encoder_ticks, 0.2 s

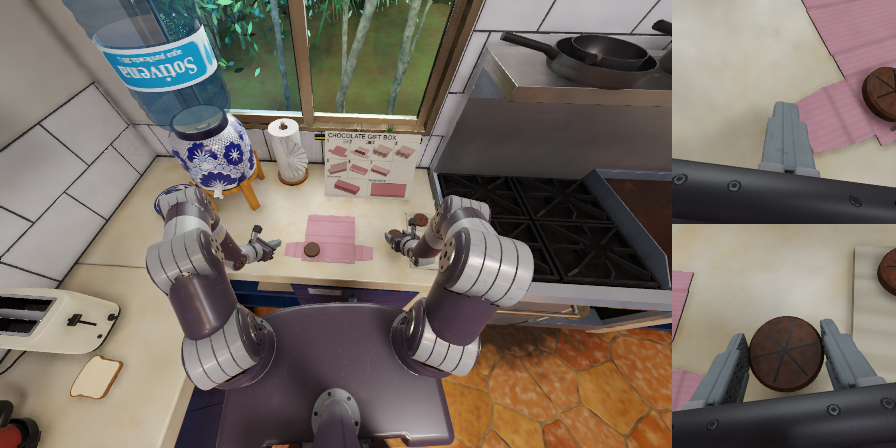R joints 22 28 79 69 150 45 1, 476 -270 66, 74 9 -67, 13 -99 1, 65. L joints 25 59 33 93 124 51 -7, 470 221 41, 61 -43 -67, -58 -81 0, 0. Torso joints 901. Base. Camera 14 -3 864, 55 -2 -83, -4 -100 0
2297,2372,2944,2836,3753,2563,2063,65,2333,2722,2424,3110,3456,2628,1973,0,901,0,0,2048

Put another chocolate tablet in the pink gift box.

2221,2375,2956,2843,3726,2584,2055,55,2334,2722,2424,3110,3456,2628,1973,0,901,0,0,2048
